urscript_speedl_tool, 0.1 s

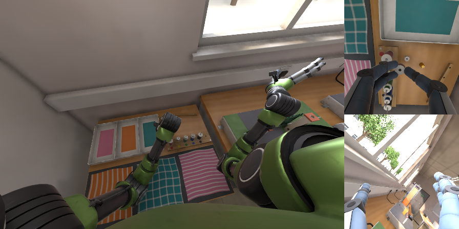R 550 304 462, 69 -36 62, 22 -72 -66, 126, tips 0 -75 146, 12 74 147, -12 74 147. L -20 658 332, 0 100 1, -18 -1 98, 11, tips 0 13 144, 12 -15 146, -12 -14 145. Base. Head -10 55. Camera 791, 0 82 57, 100 0 0

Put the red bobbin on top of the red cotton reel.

speedl(in_tool([0.000, 0.000, 0.000, 0.00, 0.00, 0.00]), a=5) # right
rq_move(0) # right
set_thumb([0.000, 0.000, 0.000]) # right
set_index([0.000, 0.000, 0.000]) # right
set_middle([0.000, 0.000, 0.000]) # right
speedl(in_tool([-0.011, -0.096, 0.016, 0.00, 0.00, 0.00]), a=5) # left
rq_move(255) # left
set_thumb([0.000, 0.000, 0.000]) # left
set_index([0.000, 0.000, 0.000]) # left
set_middle([0.000, 0.000, 0.000]) # left
set_base([0.000, 0.000, 0.00])
set_head([0.00, 0.00])
